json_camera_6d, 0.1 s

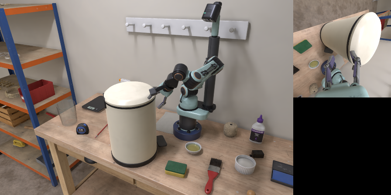R 37 15 925, -40 52 76, -72 -69 9, 46. Camera 806, -4 -89 -45
{"arm": {"position": [0.037, 0.015, 0.925], "rotation": [-0.570, 0.510, -0.645, -0.719, -0.689, 0.090], "gripper": 0.046}}

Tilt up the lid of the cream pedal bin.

{"arm": {"position": [0.046, 0.005, 0.942], "rotation": [-0.698, 0.455, -0.553, -0.585, -0.808, 0.073], "gripper": 0.046}}
